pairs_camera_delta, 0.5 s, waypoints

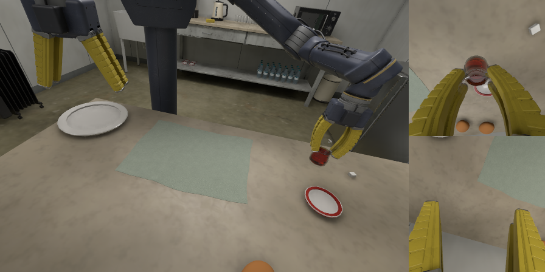R -247 -104 390, -9 78 62, 100 5 9, 110. L 369 45 570, -15 85 51, 92 31 -25, 37. Camera 453, 9 -78 -62

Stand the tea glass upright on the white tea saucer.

R: position x=+0 y=+0 z=+0 rotation rx=+0.0 ry=+0.1 rz=-0.1 | L: position x=-16 y=+60 z=-76 rotation rx=-0.4 ry=+0.2 rz=-0.5 grip=-6
